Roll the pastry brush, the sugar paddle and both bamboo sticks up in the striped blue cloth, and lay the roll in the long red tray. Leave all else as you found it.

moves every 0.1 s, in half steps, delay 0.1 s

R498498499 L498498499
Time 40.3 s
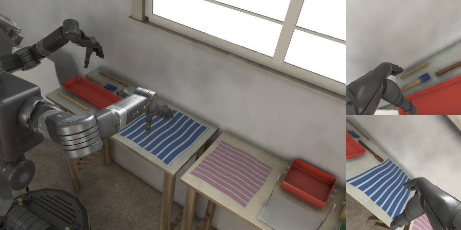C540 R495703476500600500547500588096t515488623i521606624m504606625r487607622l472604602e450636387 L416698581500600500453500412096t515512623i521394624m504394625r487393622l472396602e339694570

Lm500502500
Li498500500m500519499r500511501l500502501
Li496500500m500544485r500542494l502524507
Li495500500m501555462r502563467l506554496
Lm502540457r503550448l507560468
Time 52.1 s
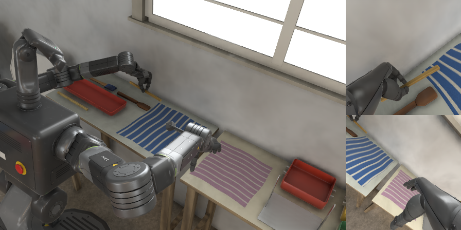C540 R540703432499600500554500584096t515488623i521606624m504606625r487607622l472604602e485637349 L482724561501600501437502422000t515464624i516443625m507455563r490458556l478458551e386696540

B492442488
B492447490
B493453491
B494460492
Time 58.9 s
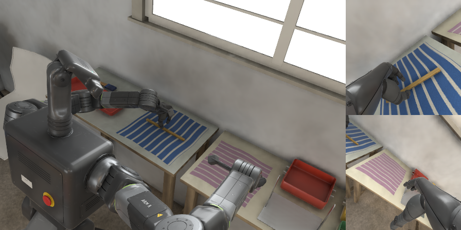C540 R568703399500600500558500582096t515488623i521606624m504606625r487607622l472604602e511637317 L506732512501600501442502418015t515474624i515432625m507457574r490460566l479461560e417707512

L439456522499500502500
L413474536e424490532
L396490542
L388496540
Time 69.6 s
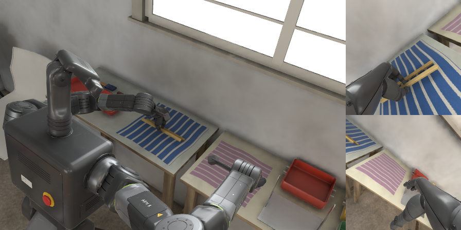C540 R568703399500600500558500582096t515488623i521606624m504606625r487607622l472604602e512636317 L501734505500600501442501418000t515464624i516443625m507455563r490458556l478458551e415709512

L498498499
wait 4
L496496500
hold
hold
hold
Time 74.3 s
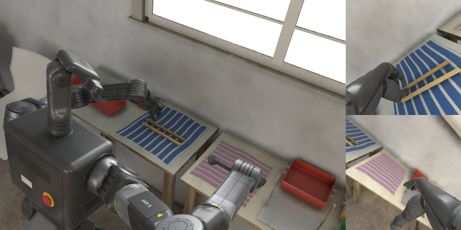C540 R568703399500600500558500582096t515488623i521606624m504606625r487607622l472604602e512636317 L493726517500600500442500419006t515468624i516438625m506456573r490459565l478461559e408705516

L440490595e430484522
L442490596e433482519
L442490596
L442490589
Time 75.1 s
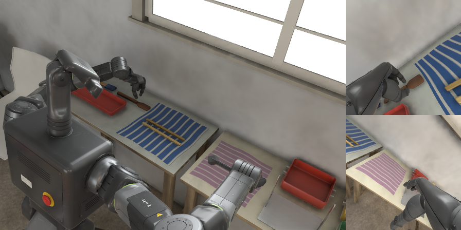C540 R568703399500600500558500582096t515488623i521606624m504606625r487607622l472604602e512637317 L472723551500600499442499419006t515468624i516438625m506457574r490459566l479461559e384700522

L484498521
L491498509
hold
hold
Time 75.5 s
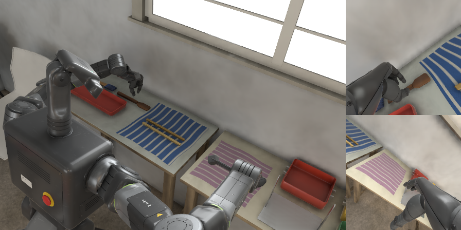C540 R568703399500600500558500582096t515488623i521606624m504606625r487607622l472604602e512637317 L469723555500600499442500419006t515468624i516438625m506457574r490459566l479461559e381700522

hold
Lt500502501i500497501m500500501
Lt500511502i500487502m499499511r500500503l500501501
Lt500526502i501474502m498490531r500501523l501503513
Lt500536499i504465499m497462546r498477549l499491538
Lt500533497i504473497m498441537r497444550l493459546
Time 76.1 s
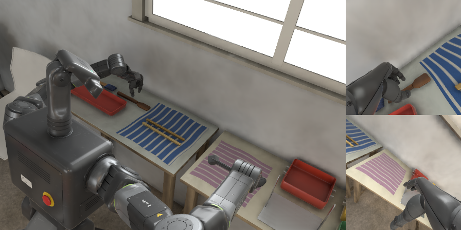C540 R568703399500600500558500582096t515488623i521606624m504606625r487607622l472604602e512637317 L469723555500600500442500419025t515480626i516424628m506456589r490461573l479463563e381700522

Li504483496m500449517r498442530l491438528
Lm501476501r500462506l495450505
Lm501491499r501483498l499472493
Lr500490498
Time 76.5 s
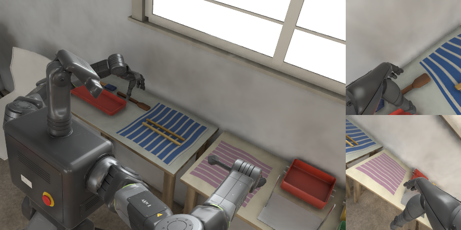C540 R568703399500600500558500582096t515488623i521606624m504606625r487607622l472604602e512637317 L469723555500600500442500419096t515512623i520399626m504397625r487403623l472407607e381700522

hold
Ll500498499
Lt500495501i500498499m500501500r500501500l500499500
L495500504t500489502i500504500m500507500r500507500l500504502
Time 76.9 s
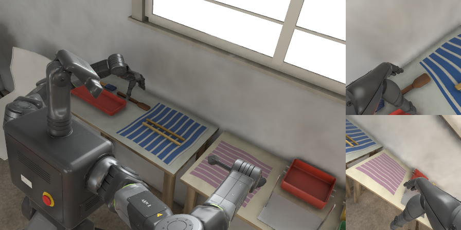C540 R568703399500600500558500582096t515488623i521606624m504606625r487607622l472604602e512637317 L469723555500600500442500419096t515512623i521399626m504394625r487393621l472396602e381700522

L492502511t500485501i500509500m500512500r500512500l500509505
L486506518t500487500m500512500r500512500l500510505
L484510521t500490500i501504498m500512500r500512500l500511504
L484514521t500489500i501506499m500512500r500512500l500511502
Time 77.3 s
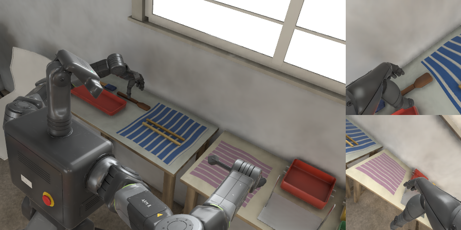C540 R568703399500600500558500582096t515488623i521606624m504606625r487607622l472604602e512637317 L468724557500600500442500419073t515496624i520409626m504407625r488407622l472406608e380700522

L488516519t500486500i500510500m500512500r500512500l500511501
L491520513t500488500i500511500m500512500r500512500l500511500
L494524506t500491500i500511500m499512500r500512500l500510500
L497526501t500498500i500511500m499505500r500505500l500504500
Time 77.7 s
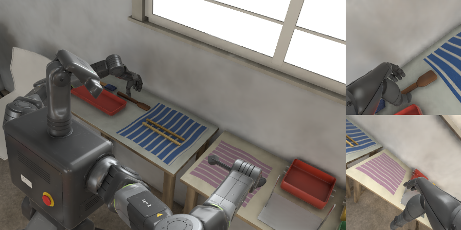C540 R568703399500600500558500582096t515488623i521606624m504606625r487607622l472604602e512637317 L466728561500600499442500419046t515481625i521420626m504422625r488422622l472422609e378701521

L497524501t500498500i500505500m500505500r500504500l500503500
L497516501t500500499m500501500
Lt500493498i500502499m500503499
Lt500501500i500501500m500501500
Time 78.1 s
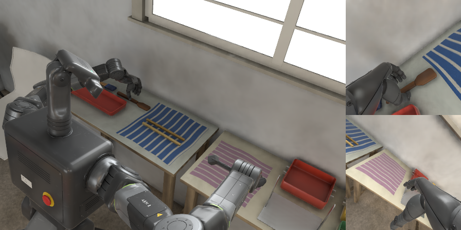C540 R568703399500600500558500582096t515488623i521606624m504606625r487607622l472604602e512637317 L466732561500600500442500419037t515479624i521427626m504428625r488428622l472426609e377703521

Lt500495500i500504500m500502500
Lt501490499i500507499m500503500
Lt500501500i500501500m500499500
Li500498500m500499500
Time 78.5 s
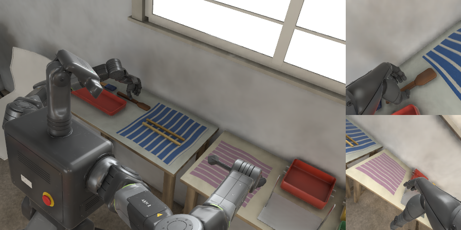C540 R568703399500600500558500582096t515488623i521606624m504606625r487607622l472604602e512637317 L466732561500600500442500419024t516471623i521433625m504431625r488428622l472426609e377703520

hold
Li500498500
L500500500e497494501
L500510500
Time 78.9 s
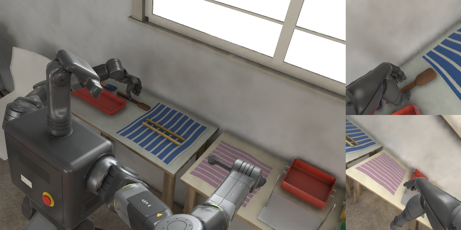C540 R568703399500600500558500582096t515488623i521606624m504606625r487607622l472604602e512637317 L466732561500600500442500419033t515477624i521429625m504429625r488428622l472426609e377703520

L499522502
L499530502
L502526501
L500514500
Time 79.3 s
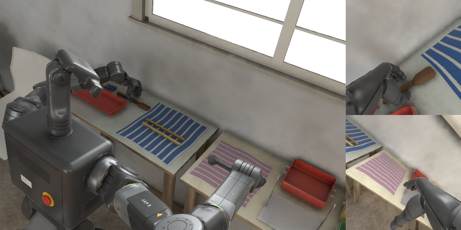C540 R568703399500600500558500582096t515488623i521606624m504606625r487607622l472604602e512637317 L466736561500600500442500419034t515478624i521429625m504429625r488428622l472426609e377704520

hold
hold
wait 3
L497502501
L499504502
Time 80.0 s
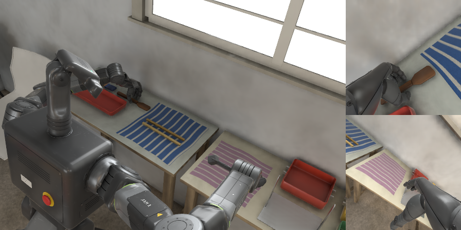C540 R568703399500600500558500582096t515488623i521606624m504606625r487607622l472604602e512637317 L466738561500600500442500419034t515478624i521429625m504429625r488428622l472426609e377705520

L499506502
L500504500
L498504499
L498502499503500499500
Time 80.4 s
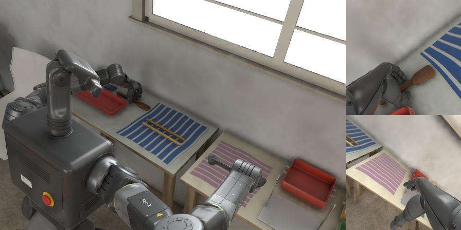C540 R568703399500600500558500582096t515488623i521606624m504606625r487607622l472604602e512637317 L466739561500600500442500419034t515478624i521429625m504429625r488428622l472426609e377705520

hold
hold
Lm500501500r500501500l500501500
Lt500496500i500504500m500505500r500505500l500505500
hold
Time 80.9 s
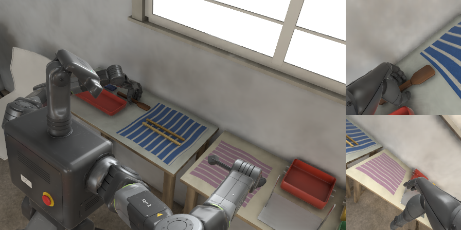C540 R568703399500600500558500582096t515488623i521606624m504606625r487607622l472604602e512637317 L466739561500600501442501419033t515478624i521429625m504430625r488429622l472427609e377706519

Li500504500m500505500r500505500l501505500
Lt500497500i500504500m500505500r500505500l501506500
Lt500497500i500504500m500505500r500505500l500506500
Lt500497500i500505500m500505500r500505500l500505500
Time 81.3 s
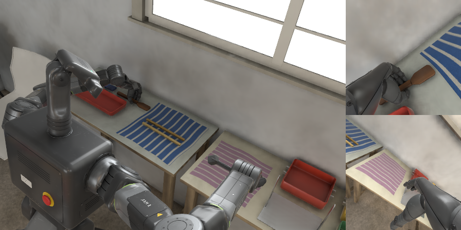C540 R568703399500600500558500582096t515488623i521606624m504606625r487607622l472604602e512637317 L466739561500600501442501419023t515473624i521434625m504437625r488436622l473435609e377706519

Lt500497500i500505500m500505500r500505500l500506500
Lt500497500i500505500m500505500r500505500l500506500
Lt500496500i500505500m500505500r500505500l500506500
Lt500501500i500505500m500500499r500505500l500506500
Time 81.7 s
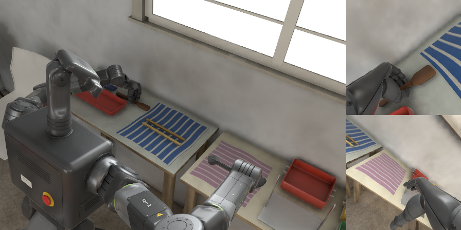C540 R568703399500600500558500582096t515488623i521606624m504606625r487607622l472604602e512637317 L466739561500600501442501419015t515470624i521440625m504442626r488442622l472442610e377706519

Li500505500m500499500r500506500
Lt500493498i500502499m500502499r500501499l500501500
Lt501485496i500504498m500505499r500502499
Lt502478494i499506497m501506498r500502499
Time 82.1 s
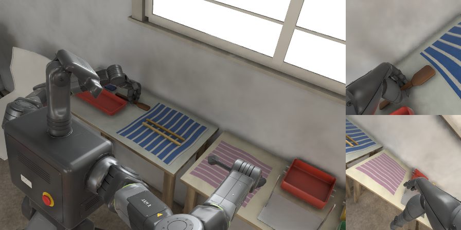C540 R568703399500600500558500582096t515488623i521606624m504606625r487607622l472604602e512637317 L466739561500600501442501419013t515471624i521443626m504443625r487445622l472446610e377706519

Lt501482495i499508497r500502499
L498496499i499510497m500505498r501503499l500501500
L498490499i500510496m500506498
L497478501t500483495r501502499
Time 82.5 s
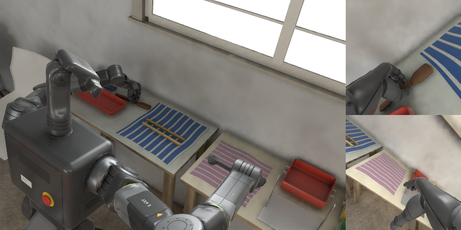C540 R568703399500600500558500582096t515488623i521606624m504606625r487607622l472604602e512637317 L466739561500600501442501419011t516469624i521442626m504443625r487445622l472446610e377706519

L497462501497502501500
L499448497
L507444488
L518450471
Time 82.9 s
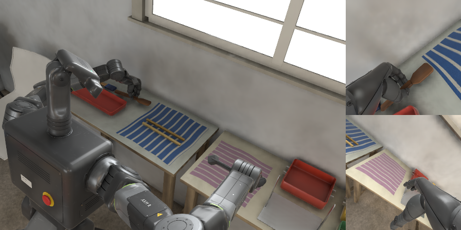C540 R568703400500600500558500582096t515488623i521606624m504606625r487607622l472604602e512637317 L466732561500600500441500419011t516469624i521442625m504444626r488445621l472447610e377703520

L533468450
L545482436
L552494428e545502501
L553496426t499483495m500506497r500501500e548500498
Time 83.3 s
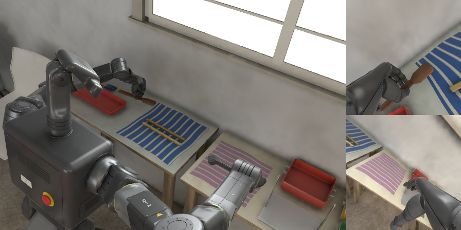C540 R568703399500600500558500582096t515488623i521606624m504606625r487607622l472604602e512637317 L474726551500600500441500419011t516469624i521442625m504444626r488445621l472447610e383702521

L552498423
L552496423
L553498422
L552496423
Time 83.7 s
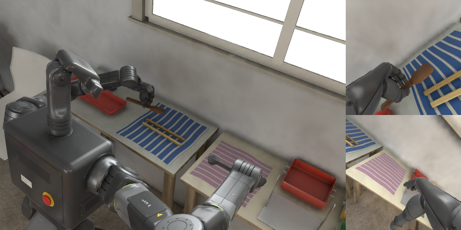C540 R568703399500600500558500582096t515488623i521606624m504606625r487607622l472604602e512637317 L485726536500600500441500419011t516469624i521442625m503444626r488445622l472447610e393703520

L550496422
L551494421
L551494421e567496481
L550496422
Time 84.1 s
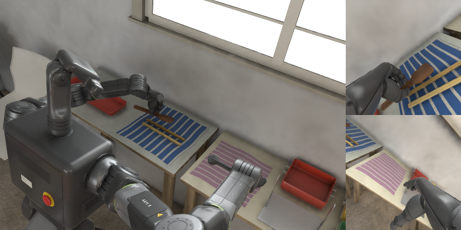C540 R568703399500600500558500582096t515488623i521606624m504606625r487607622l472604602e512637317 L496725521500600500441500419011t516469624i521442625m503444626r488445622l472447610e406704517

L546500430e559488479
L541508440e547482484
L526522464e525490491
L508534484e507508495
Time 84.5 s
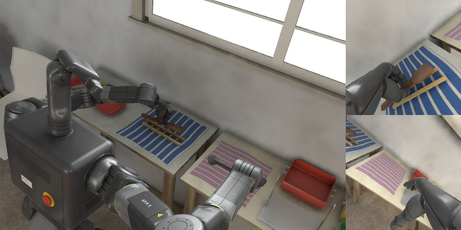C540 R568703399500600500558500582096t515488623i521606624m504606625r487607622l472604602e512636317 L505726508500600500441500419011t516469624i521442625m503444626r488445622l472447610e418702514

L499532497
L500522500
hold
hold
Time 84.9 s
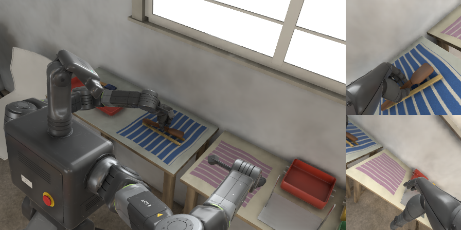C540 R568703400500600500558500582096t515488623i521606624m504606625r487607622l472604602e512637317 L506732507500600500441499419011t516469624i521442625m503444626r488445622l472447610e418703513

hold
hold
L497500501500504500500
L497502501500506500500
L497504501500508500500t498483494i499509497m501507496
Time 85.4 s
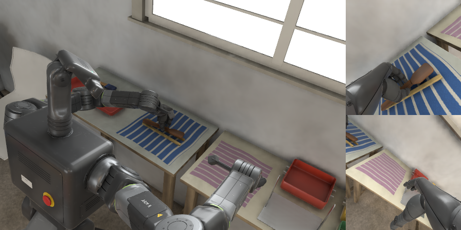C540 R568703399500600500558500582096t515488623i521606624m504606625r487607622l472604602e512637317 L506733507500600500440499420011t516469624i521442625m503444626r488445622l472447610e418704513

L497504501500510500500
L497506501500510500500
L497506501499510497500
L497504501499510497500
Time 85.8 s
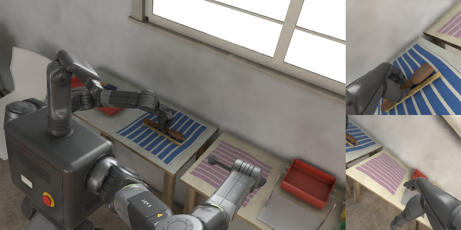C540 R568703399500600500558500582096t515488623i521606624m504606625r487607622l472604602e512637317 L506734507499600500436499424011t515469624i521442625m504444625r488445622l472447610e416704513

L496502503500508500500
hold
hold
hold
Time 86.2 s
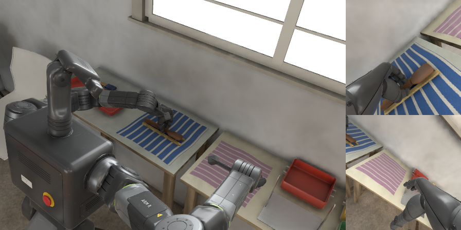C540 R568703399500600500558500582096t515488623i521606624m504606625r487607622l472604602e512637317 L506735507500600500432499427011t515469624i521442625m504444625r488445622l472447610e415705514

L498498499
L498500499
L498502499
L498504499501500498500
L498506499
L498506499
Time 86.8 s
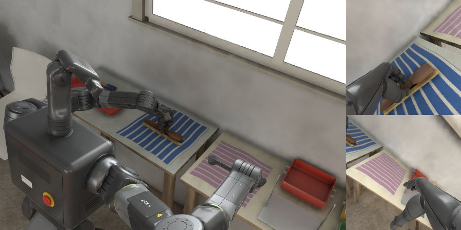C540 R568703399500600500558500582096t515488623i521606624m504606625r487607622l472604602e512637317 L506736507500600500432500427011t515469624i521442625m504444625r488445622l472447610e415705514

L498504499
L498502499
L498502499
L497498501
hold
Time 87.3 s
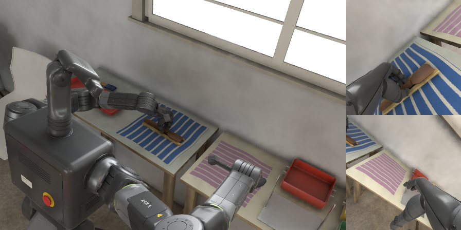C540 R568703399500600500558500582096t515488623i521606624m504606625r487607622l472604602e512637317 L506737507500600500432500427011t515469624i521442625m504444625r488445622l472447610e415706513

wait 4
L498496499t499491498i500504499m500503499r500501500
Lt500501500i500501500m500501500r500501500
Li500499500m500499500r500499500l500499500
Lt500501500i500498500m500498500r500498500l500498500
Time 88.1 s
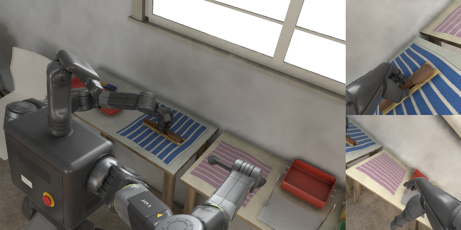C540 R568703399500600500558500582096t515488623i521606624m504606625r487607622l472604602e512637317 L506736507500600500432500427014t516471625i521441626m504443625r488445622l472447610e415706513

Lt500501500i500497500m500497500r500497500l500497500
Lt500502500i500497500m500497500r500497500l500496500
Lt500505500i500493500m500492500r500491499l500491500
Lt500503500r500491499l500487500
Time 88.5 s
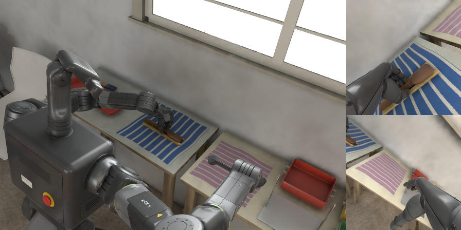C540 R568703399500600500558500582096t515488623i521606624m504606625r487607622l472604602e512637317 L506736507500600500432500427019t515473625i521438626m504440625r488441622l472443610e415706513

Lt500501500r500492500
Lm500498500l501494500
L497492501t500502500i500496500m500495500r500495500l501494500
L497482501t500505500i500494500m500493500r500494500l500493500
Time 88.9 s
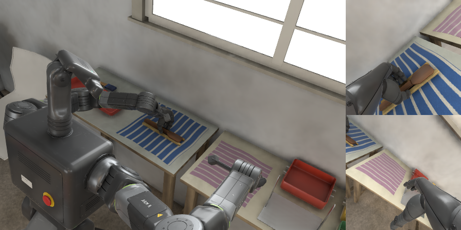C540 R568703399500600500558500582096t515488623i521606624m504606625r487607622l472604602e512637317 L506736507500600500432500427027t515475625i521432626m504433625r488432622l472431610e415706513

L497466501
L497450501r500497500
L489442512
L472446531
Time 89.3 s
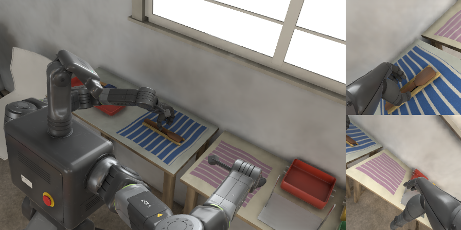C540 R568703399500600500558500582096t515488623i521606624m504606625r487607622l472604602e512637317 L506729507500600500432500427038t515479624i521427626m504427625r488426622l472424610e415703514

L450462555
L431480570500498500500
L422494579e415494528
L418500583500498500500e410494525
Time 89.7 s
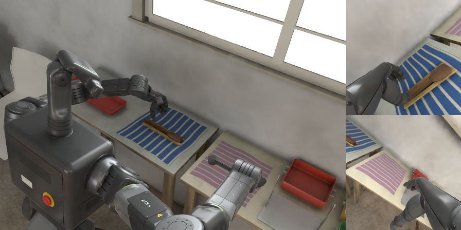C540 R568703399500600500558500582096t515488623i521606624m504606625r487607622l472604602e512637317 L496723518500600500432500426038t515479624i521427626m504426625r488426622l472424610e407700518

L419498584500498500500e411492518
L420498587
L421494589500498500500
L420498587
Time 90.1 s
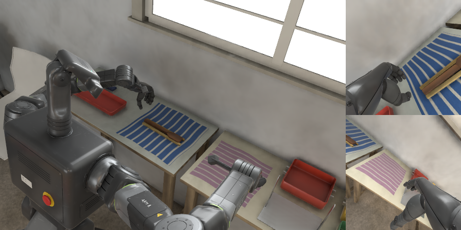C540 R568703399500600500558500582096t515488623i521606624m504606625r487607622l472604602e512637317 L480723535500600500433501426038t515479624i521427626m504426625r488426622l472424610e389699522

L420498587500496500500
L422502588
L422500588
L418498586500498500500e435484495
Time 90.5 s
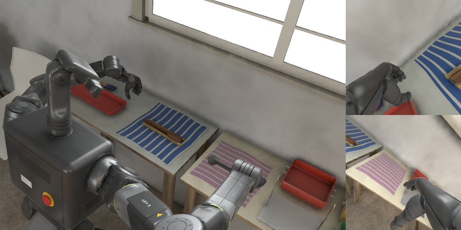C540 R568703399500600500558500582096t515488623i521606624m504606625r487607622l472604602e512637317 L464723552500600500434500425038t515479624i521427626m504426625r488426622l472424610e374698522

L417496585500496500500e440482493
L418494586e449484493
L421496585e459488492
L420498587500498500500e465488493
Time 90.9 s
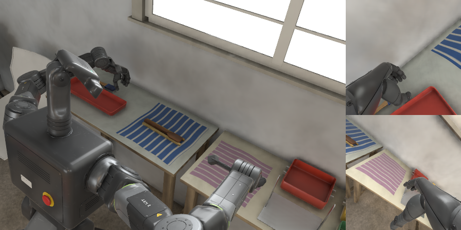C540 R568703399500600500558500582096t515488623i521606624m504606625r487607622l472604602e512637317 L448723569500600500435500424038t515479624i521427626m504426625r488426622l472424610e363695521

L418496586
L417494585500496500500
L421498580
L428508575
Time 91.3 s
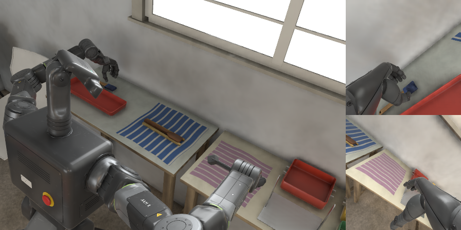C540 R568703400500600500558500582096t515488623i521606624m504606625r487607622l472604602e512637317 L432722585500600499437500422038t515479624i521427626m504426625r488426622l472424610e357693519

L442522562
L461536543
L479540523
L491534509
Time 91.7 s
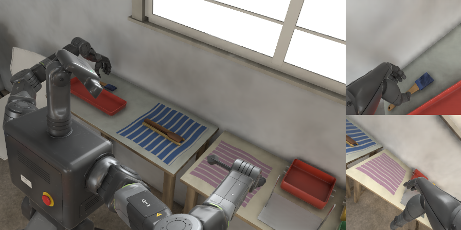C540 R568703400500600500558500582096t515488623i521606624m504606625r487607622l472604602e512637317 L422728596500600499437499422038t515479624i521427626m504426625r488426622l472424610e357693519

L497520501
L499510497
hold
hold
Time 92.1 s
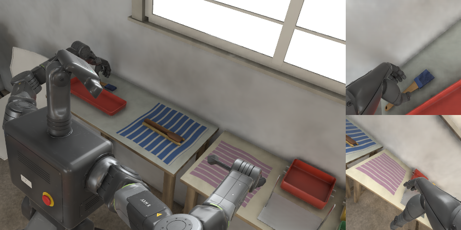C540 R568703400500600500558500582096t515488623i521606624m504606625r487607622l472604602e512637317 L421732597500600499437500422038t515479624i521427626m504426625r488426622l472424610e357695519

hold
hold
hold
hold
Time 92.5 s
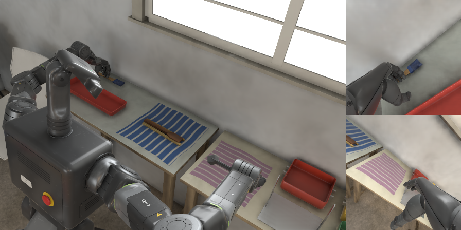C540 R568703400500600500558500582096t515488623i521606624m504606625r487607622l472604602e512637317 L421732597500600499437500422038t515479624i521427626m504426625r488426622l472424610e357695519

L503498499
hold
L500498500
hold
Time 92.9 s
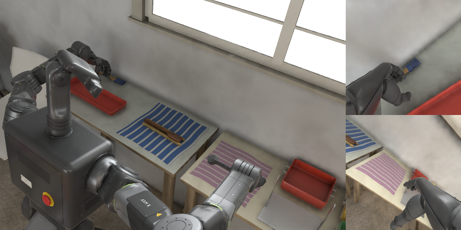C540 R568703400500600500558500582096t515488623i521606624m504606625r487607622l472604602e512637317 L422732597500600499437500422038t515479624i521427626m504426625r488426622l472424610e357695519

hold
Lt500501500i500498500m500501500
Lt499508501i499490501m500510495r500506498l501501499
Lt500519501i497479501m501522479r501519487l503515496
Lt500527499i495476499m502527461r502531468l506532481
